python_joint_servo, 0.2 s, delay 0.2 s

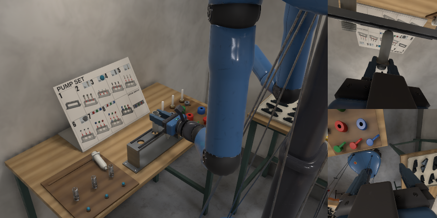R joints 31 -15 122 0 -107 -31, 300 -350 982, 0 0 -100, 0 -100 0, 94. L joints -47 -22 90 -104 -49 -64, 426 82 990, 100 0 -7, 0 100 0, 33. Torso joints 845. Base. Camera -261 859 1710, 53 -64 -55, -76 -65 2
right.servo_j([0.547, -0.259, 2.122, 0.000, -1.863, -0.547])
right.gripper.move(0.094)
left.servo_j([-0.824, -0.378, 1.568, -1.821, -0.855, -1.121])
left.gripper.move(0.033)
torso.move(0.845)
base.move(0.000, 0.000, 0.000)

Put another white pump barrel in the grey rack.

left.servo_j([-0.824, -0.364, 1.524, -1.845, -0.863, -1.084])
left.gripper.move(0.025)
